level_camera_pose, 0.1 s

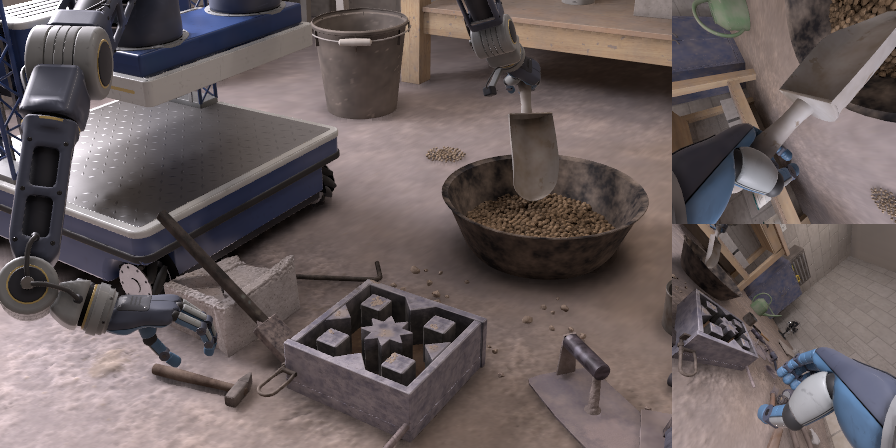R -217 632 898, 47 88 4, 88 -47 7, 40, tips 12 13 104, 18 66 105, 3 66 105, -10 67 102. L 356 569 1715, -16 67 73, -98 -16 -7, 0, tips 13 -35 101, 13 -57 106, 6 -30 62, -8 -28 59. Camera 830, -2 45 89, 100 4 0
R446658474547588504588453507040t500500500i500500500m500500500r500500500 L589642679484567573402484493000t500500500i500500500m500500500r500500500

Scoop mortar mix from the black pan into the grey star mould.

L589647677487567573401485497000t503476488i504527487m499496497r499497494
